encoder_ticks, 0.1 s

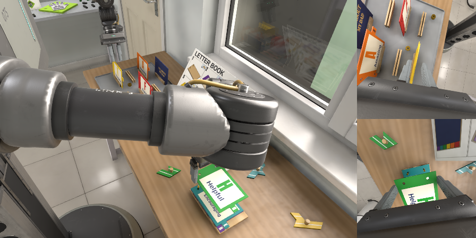R joints 81 21 -112 89 -65 -8 -122, 514 -176 105, 0 0 -100, 98 18 0, 101. L joints 77 80 -111 79 -57 30 -168, 352 574 138, -2 -45 -89, -98 -17 10, 26. Torso joints 836. Base. Camera 271 -577 730, 25 70 -67, 94 -33 0
2972,2282,772,3056,1311,1961,658,101,2923,2953,787,2951,1401,2391,138,26,836,0,0,2048

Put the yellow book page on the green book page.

2964,2279,770,3046,1318,1959,651,91,2917,2950,786,2950,1409,2391,141,26,836,0,0,2048
